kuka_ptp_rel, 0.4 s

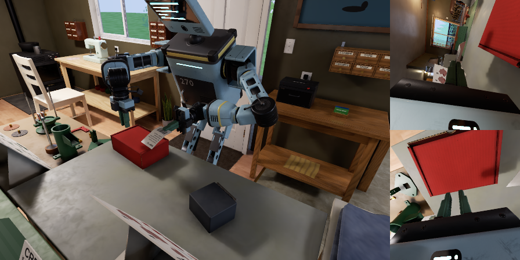R joints 115 11 -86 69 88 -94 63, 580 -41 968, 0 0 -100, 9 100 0, 18. L joints 94 47 -103 133 -26 -81 9, 517 146 971, 98 -14 -10, -10 1 -100, 0. Torso joints 423. Base. Camera 1121 714 1424, -72 -50 -48, -58 82 2

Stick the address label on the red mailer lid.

R: PTP_REL {A1 0.08, A2 -0.02, A3 0.02, A4 0.02, A5 0.01, A6 -0.05, A7 0.04}
L: PTP_REL {A1 -3.07, A2 -15.00, A3 1.77, A4 -4.77, A5 0.76, A6 -10.90, A7 -3.85}
L: GRIP(2.2)
